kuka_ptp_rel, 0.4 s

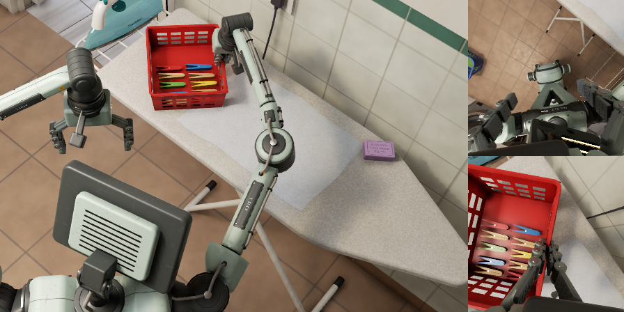R joints 110 33 -105 47 105 -78 13, 782 -316 947, 34 8 -94, 0 -100 -8, 2. L joints 144 16 -81 81 -38 115 -98, 333 -5 1218, 0 0 -100, 0 -100 0, 116. Torso joints 268. Camera -446 -124 2397, 53 -11 -84, -10 -99 7

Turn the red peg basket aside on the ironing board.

R: PTP_REL {A1 0.31, A2 -0.23, A3 0.23, A4 -0.47, A5 -0.02, A6 -0.56, A7 -0.19}
R: GRIP(0.4)
